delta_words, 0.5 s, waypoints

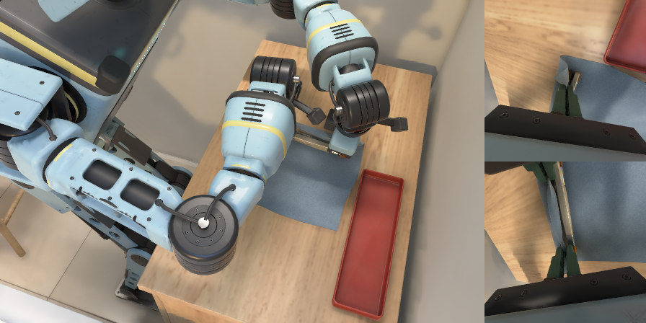R 89 727 662, 19 93 33, -36 37 -86, 7. L 201 729 614, 3 92 40, -36 38 -85, 3. Base. Camera 771, -1 79 61, 100 1 0

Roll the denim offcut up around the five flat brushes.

R left 8 down 1 near 17 tipaway 1 tipright 1 close 1 L left 8 near 18 cw 1 tipright 1 close 3
